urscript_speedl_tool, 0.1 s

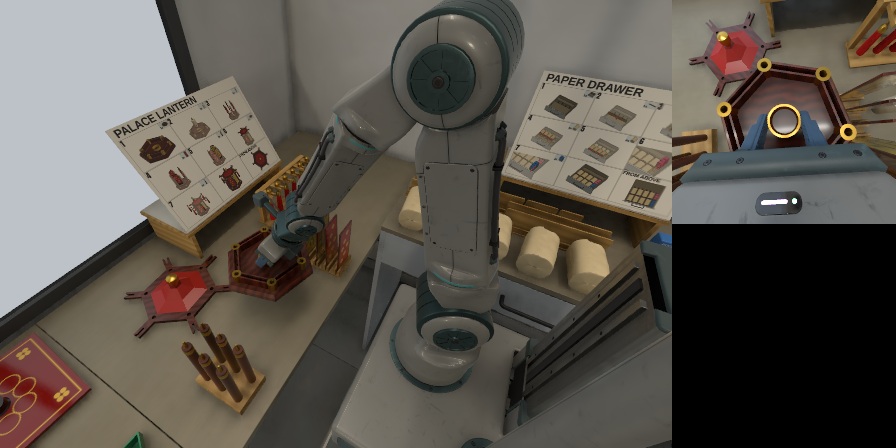R -153 570 481, -46 85 26, 50 0 86, 46. Base. Camera 1525, 1 70 72, 100 -1 0

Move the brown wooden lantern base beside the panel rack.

speedl(in_tool([-0.081, -0.004, 0.131, 0.00, 0.00, 0.00]), a=5)
rq_move(172)
set_base([0.000, 0.000, 0.00])
